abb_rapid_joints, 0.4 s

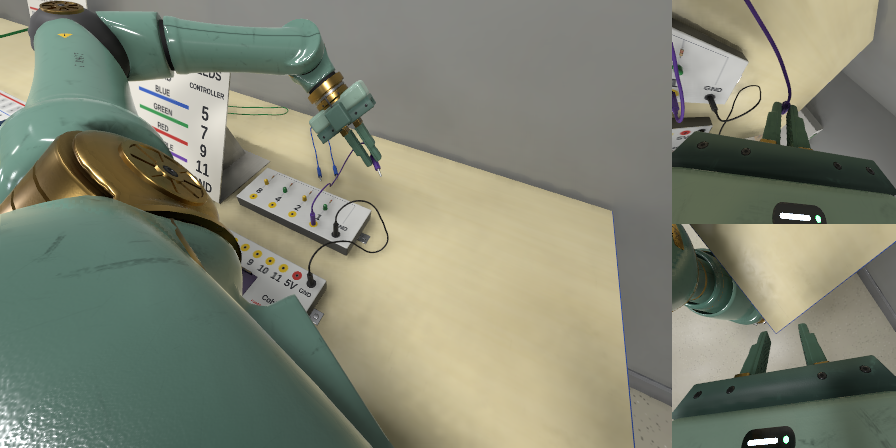R joints 67 80 -41 136 139 -104 -2, 367 -261 183, 0 35 -94, 100 0 0, 40. L joints 44 95 -38 110 150 -66 69, 458 361 167, 26 -66 -71, 67 -41 63, 9. Torso joints 213. Base. Head 55 52. Camera 166 62 489, 35 50 -79, 82 -57 0
T_ROB_R: MoveAbsJ [67.0,79.7,-41.4,136.3,138.8,-104.1,-1.8], vmax, fine, tool0;
T_ROB_R: g_MoveTo 40.1;
T_ROB_L: MoveAbsJ [44.3,94.8,-38.4,110.1,150.4,-66.3,69.2], vmax, fine, tool0;
T_ROB_L: g_MoveTo 9.1;
Set_torso [213.1];
Set_base [0.0,0.0,0.0];
Set_head [55.0,52.0];

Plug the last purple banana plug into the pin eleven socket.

T_ROB_L: MoveAbsJ [49.1,105.4,-46.6,117.3,157.6,-61.5,44.4], vmax, fine, tool0;
T_ROB_L: g_MoveTo 0.2;
